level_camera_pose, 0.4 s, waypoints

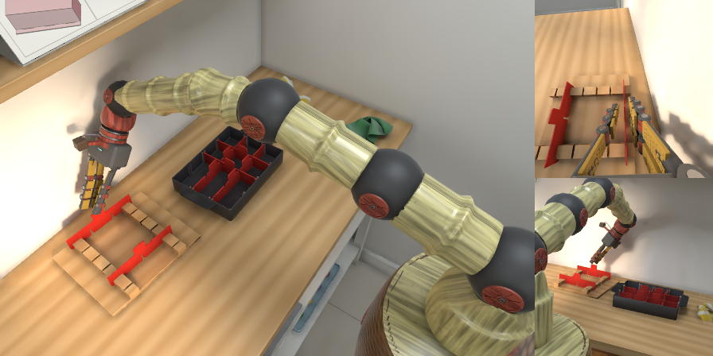R -418 825 652, -36 82 -45, -78 0 62, 20. Camera 927, 1 74 67, 100 -1 0
R395706413464582455422500562020

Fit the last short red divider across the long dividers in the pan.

R395714413464582455422499562000
